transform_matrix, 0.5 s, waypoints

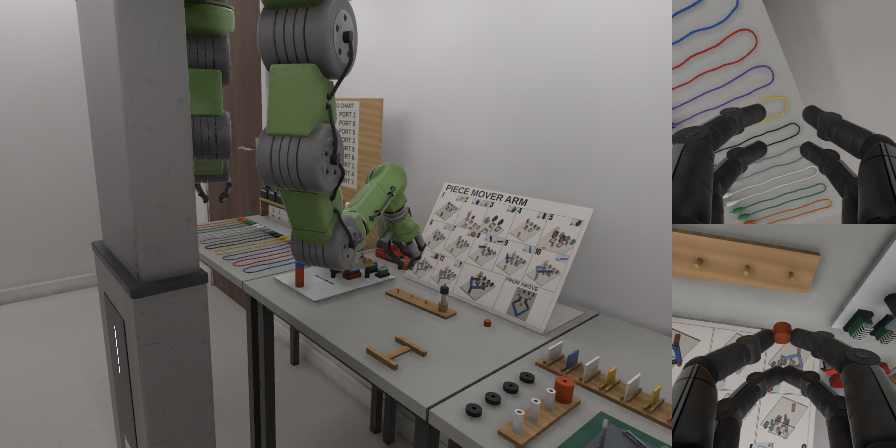R 527 -2 94, 49 12 -87, -25 97 -1, 10, tips 18 -14 146, 18 12 146, -18 5 146, -18 -6 146. L 236 550 194, 0 0 -100, -91 42 0, 30, tips 18 23 147, 18 -23 147, -18 -23 146, -18 23 147. Base. Camera -314 -778 480, 59 76 -25, 79 -61 2
right matrix: -0.839 -0.246 0.486 0.527 -0.216 0.969 0.118 -0.002 -0.500 -0.006 -0.866 0.094; gripper: 0.010; thumb: 0.018 -0.014 0.146; index: 0.018 0.012 0.146; middle: -0.018 0.005 0.146; ring: -0.018 -0.006 0.146
left matrix: -0.424 -0.906 -0.002 0.236 -0.906 0.424 0.001 0.550 0.000 0.002 -1.000 0.194; gripper: 0.030; thumb: 0.018 0.023 0.147; index: 0.018 -0.023 0.147; middle: -0.018 -0.023 0.146; ring: -0.018 0.023 0.147
base: 0.000 0.000 0.000

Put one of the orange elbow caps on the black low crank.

right matrix: -0.741 -0.512 0.433 0.475 -0.446 0.859 0.252 0.127 -0.501 -0.007 -0.865 0.124; gripper: 0.000; thumb: 0.018 -0.001 0.141; index: 0.018 -0.008 0.137; middle: -0.018 -0.013 0.136; ring: -0.018 0.012 0.137
left matrix: -0.425 -0.905 0.001 0.236 -0.905 0.425 0.003 0.550 -0.003 0.000 -1.000 0.195; thumb: 0.018 0.023 0.146; ring: -0.018 0.022 0.147
base: 0.001 0.000 0.000
